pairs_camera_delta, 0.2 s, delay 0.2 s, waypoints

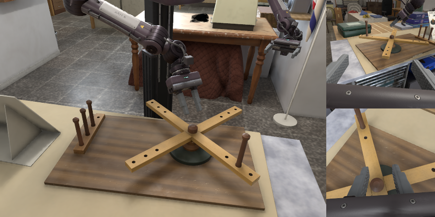R 99 3 794, 29 95 -11, -90 23 -38, 40. L 537 -257 1094, -63 51 -58, -77 -31 56, 110. Base. Camera 645, 2 -83 -55

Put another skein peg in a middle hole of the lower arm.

R: position x=-70 y=-31 z=+63 rotation rx=-0.1 ry=+6.7 rz=+4.4 | L: position x=+0 y=+0 z=+0 rotation rx=+0.0 ry=+0.0 rz=-0.1 | base forward=+0 left=+0 turn_left=+0.0
